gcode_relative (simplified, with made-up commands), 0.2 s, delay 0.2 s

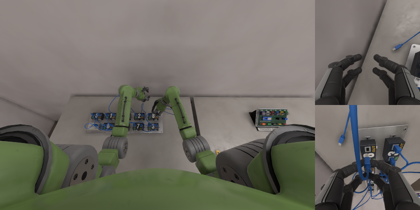R 455 18 117, -1 42 -91, -100 5 4, 6, tips 19 -11 146, 18 11 146, -18 5 147, -18 -4 147. L 594 89 135, 47 -39 -79, -88 -32 -36, 27, tips 19 22 146, 18 -21 147, -18 -21 146, -18 21 147. Base. Head 0 60. Camera 100 0 838, 49 0 -87, 0 -100 0

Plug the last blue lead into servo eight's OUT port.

T1 G91 G1 X-0.3 Y-0.3 Z-4.3 A-0.1 B0.0 C0.2 S0.0
T2 G91 G1 X0.0 Y0.0 Z0.0 A0.0 B0.0 C0.0 S27.2
